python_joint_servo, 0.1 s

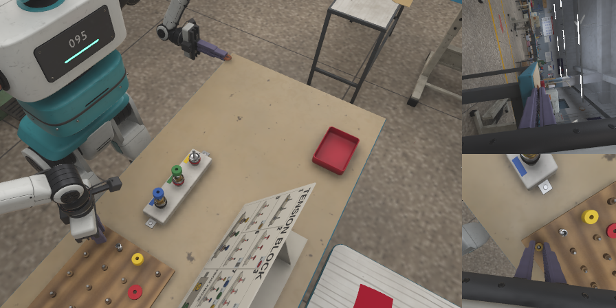R joints 105 59 -123 127 -96 69 14, 349 -246 24, 0 0 -100, 80 -60 0, 18. L joints -4 79 -107 93 93 112 77, 188 507 0, 100 8 0, 0 0 100, 4. Torso joints 380. Base. Camera 801 -361 915, -30 48 -83, 82 58 3
right.servo_j([1.826, 1.024, -2.139, 2.214, -1.673, 1.212, 0.240])
right.gripper.move(0.018)
left.servo_j([-0.063, 1.370, -1.876, 1.626, 1.617, 1.954, 1.339])
left.gripper.move(0.004)
torso.move(0.380)
base.move(0.000, 0.000, 0.000)

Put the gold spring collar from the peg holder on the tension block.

right.gripper.move(0.014)
left.servo_j([-0.062, 1.400, -1.874, 1.659, 1.607, 1.951, 1.334])
left.gripper.move(0.000)
